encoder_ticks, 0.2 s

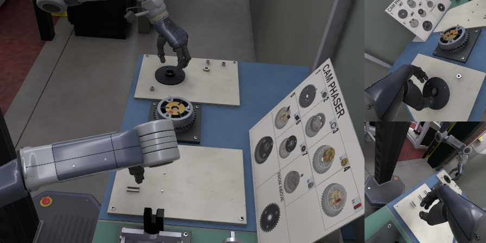R joints 67 68 -92 90 105 -87 -89, 388 -239 114, 1 0 -100, -34 94 0, 10, tips 15 35 125, 23 59 125, 6 60 125, -10 40 66, -21 39 60. L joints 97 35 -96 106 50 -65 -24, 422 262 51, 0 0 -100, -87 49 0, 47, tips 15 -16 124, 24 -78 125, 6 -78 125, -10 -40 66, -21 -39 60. Torso joints 705. Base. Camera 487 -793 802, -1 73 -69, 100 6 4
2816,2818,1007,3069,3239,1061,1037,10,15,35,125,23,59,125,6,60,125,-10,40,66,-21,39,60,3153,2446,954,3258,2614,1304,1772,47,15,-16,124,24,-78,125,6,-78,125,-10,-40,66,-21,-39,60,705,0,0,2048

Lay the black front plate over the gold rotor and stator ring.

2815,2817,1006,3070,3238,1063,1039,10,15,35,125,23,59,125,6,60,125,-10,40,65,-21,39,60,3153,2446,954,3258,2614,1304,1772,47,15,-16,124,23,-78,125,6,-78,125,-10,-40,66,-21,-39,60,705,0,0,2048
